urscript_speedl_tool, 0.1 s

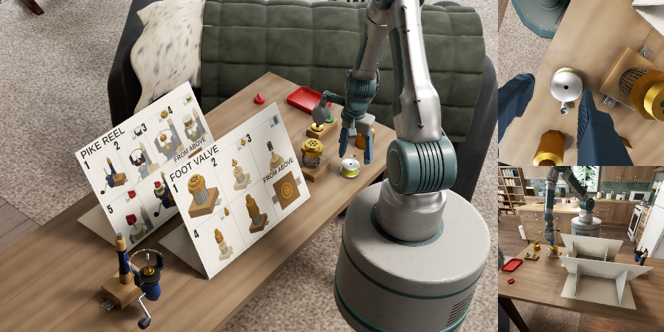R 326 1337 1611, -5 100 2, -90 -6 42, 63. Base. Camera 1410, 2 66 75, 100 -3 0

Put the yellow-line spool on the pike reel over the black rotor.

speedl(in_tool([0.000, 0.009, 0.094, 0.00, 0.00, 0.00]), a=5)
rq_move(78)
set_base([0.000, 0.000, 0.00])
